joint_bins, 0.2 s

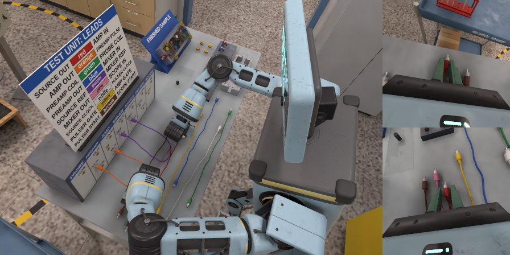R joints 111 6 -127 87 -94 99 -10, 457 -174 879, 2 -72 -69, -100 -3 -1, 22. L joints 111 31 -127 98 -111 97 -20, 466 334 876, 2 72 -69, 100 -3 0, 13. Torso joints 468. Base. Camera 256 506 1895, 14 -55 -82, -92 -38 10

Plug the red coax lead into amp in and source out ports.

128 127 129 127 129 129 128 64 128 128 128 128 128 128 128 0 128 128 128 128
